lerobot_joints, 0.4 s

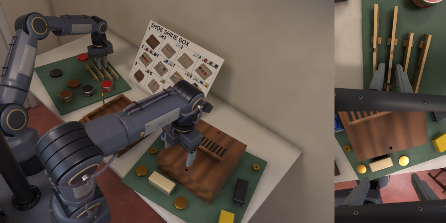R joints 10 -6 2 104 -20 81 1, 332 -333 1124, 0 0 -100, -10 -100 0, 80. L joints 17 48 8 60 -27 70 -107, 595 366 936, 0 0 -100, -97 24 0, 20. Torso joints 530. Base. Camera -108 -627 1825, 55 44 -71, 66 -75 5
{"right_j1.pos": 9.5, "right_j2.pos": -6.3, "right_j3.pos": 2.4, "right_j4.pos": 103.7, "right_j5.pos": -19.8, "right_j6.pos": 80.6, "right_j7.pos": 1.4, "right_grip.pos": 73, "left_j1.pos": 17.1, "left_j2.pos": 48.1, "left_j3.pos": 7.6, "left_j4.pos": 59.9, "left_j5.pos": -27.0, "left_j6.pos": 69.8, "left_j7.pos": -107.2, "left_grip.pos": 19, "t1.pos": 530.0, "forward.pos": 0.0, "left.pos": 0.0, "turn_left.pos": 0.0}

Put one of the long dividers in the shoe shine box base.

{"right_j1.pos": 9.5, "right_j2.pos": -6.3, "right_j3.pos": 2.4, "right_j4.pos": 103.7, "right_j5.pos": -19.8, "right_j6.pos": 80.6, "right_j7.pos": 1.4, "right_grip.pos": 73, "left_j1.pos": 17.3, "left_j2.pos": 48.7, "left_j3.pos": 7.4, "left_j4.pos": 60.4, "left_j5.pos": -27.1, "left_j6.pos": 68.8, "left_j7.pos": -107.0, "left_grip.pos": 19, "t1.pos": 530.0, "forward.pos": 0.0, "left.pos": -0.1, "turn_left.pos": 0.0}
